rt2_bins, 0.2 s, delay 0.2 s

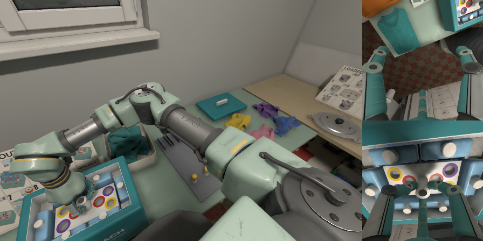R 447 76 201, 0 0 -100, -69 -73 0, 24, tips 0 -20 146, 18 10 146, -17 10 146. L 412 466 541, 0 0 -100, 0 -100 0, 142, tips 0 82 147, 71 -41 147, -71 -41 147. Base. Head -38 41. Camera 93 -49 731, 59 -47 -66, -62 -79 0

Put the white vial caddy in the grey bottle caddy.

0 127 128 123 128 128 128 238 128 128 128 128 128 128 128 128 128 128 128 128 128 128 128 0 128 128 128 128 128 128 128 128 128 128 128 128 128 128
